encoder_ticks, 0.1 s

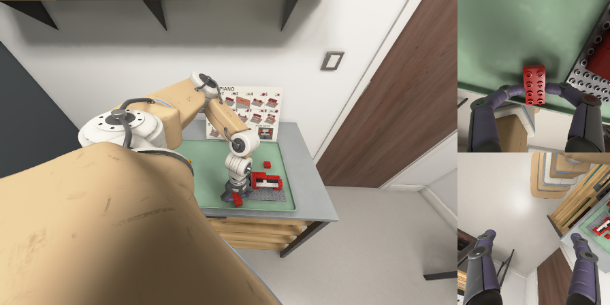R joints 150 27 -103 114 -83 54 84, 282 -200 420, 0 0 -100, 0 100 0, 126, tips 0 -74 146, 0 74 147. L joints 82 50 -120 124 -61 -24 -37, 251 311 13, 1 0 -100, 97 -26 1, 28, tips 0 24 129, 0 -20 130. Torso joints 563. Base. Head 58 46. Camera 60 69 614, 37 59 -72, 84 -54 0
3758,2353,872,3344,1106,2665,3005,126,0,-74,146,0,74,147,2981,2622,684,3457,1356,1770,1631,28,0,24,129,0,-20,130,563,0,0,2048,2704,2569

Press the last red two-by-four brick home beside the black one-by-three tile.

3758,2353,872,3344,1106,2665,3006,126,0,-74,146,0,74,147,2997,2628,688,3475,1340,1778,1646,13,0,21,129,0,-16,129,563,0,0,2048,2704,2569
